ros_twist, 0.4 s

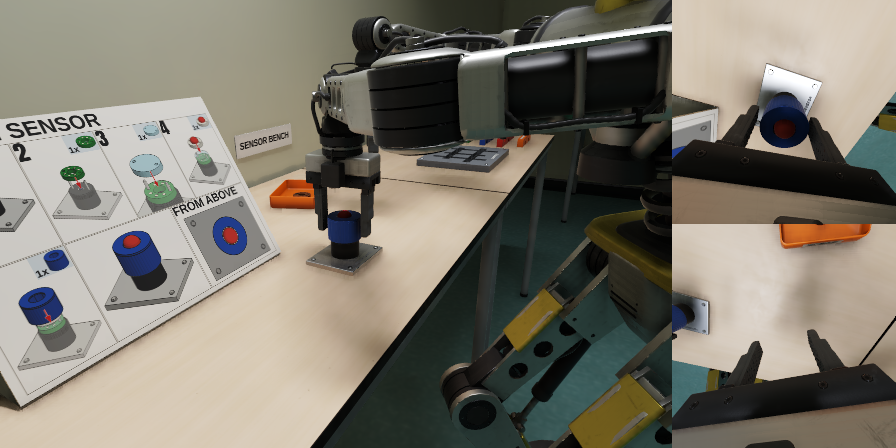R 322 -347 151, 0 0 -100, -6 -100 0, 64. L 397 -119 60, 0 0 -100, -87 49 0, 68. Base. Camera 429 561 320, -3 -93 -35, -100 4 -3

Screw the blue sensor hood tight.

right_twist: {linear: {x: 0.000, y: 0.000, z: 0.000}, angular: {x: 0.00, y: 0.00, z: 0.00}}
right_gripper: {position: 0.064}
left_twist: {linear: {x: 0.001, y: 0.000, z: 0.001}, angular: {x: 0.00, y: 0.00, z: 2.09}}
left_gripper: {position: 0.068}
cmd_vel: {linear: {x: 0.000, y: 0.000}, angular: {z: 0.000}}
